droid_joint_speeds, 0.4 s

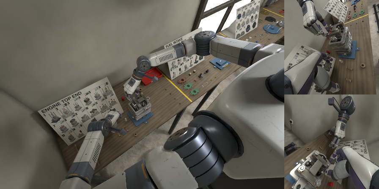R joints 70 7 -96 73 99 -46 -44, 486 133 225, 0 0 -100, -17 98 0, 14, tips 23 26 125, 21 66 125, 7 44 74, -10 40 66, -21 39 60. L joints 19 72 -55 109 72 -29 -19, 417 297 170, 0 0 -100, -67 74 0, 81, tips 15 2 124, 24 -95 125, 6 -95 125, -10 -40 66, -22 -39 59. Torso joints 938. Base. Camera 88 344 950, 44 -31 -84, -58 -82 0

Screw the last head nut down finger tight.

[0.00, 0.00, 0.00, 0.00, 0.00, 0.00, 0.00, 1.00, 0.000, 0.047, -0.007, 0.000, -0.027, -0.008, 0.000, 0.000, 0.000, 0.000, 0.000, 0.000, 0.000, 0.000, 0.000, 0.00, 0.00, 0.00, 0.00, 0.00, 0.00, 0.00, 0.15, 0.000, 0.000, 0.000, 0.000, 0.000, 0.000, 0.000, 0.000, 0.000, 0.000, 0.000, 0.000, 0.000, 0.000, 0.000, 0.000, 0.000, 0.000, 0.000]
